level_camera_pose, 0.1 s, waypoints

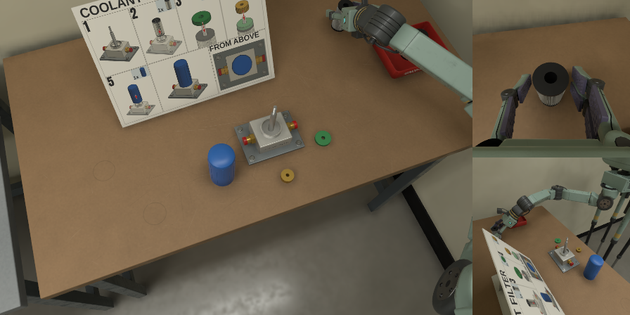R 307 832 794, -12 64 76, 99 0 16, 63. Base. Camera 883, 1 92 39, 100 -1 0
R577708449488564576599500516063 B500500500

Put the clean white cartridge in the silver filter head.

R576709449488563577599500515060 B499500500
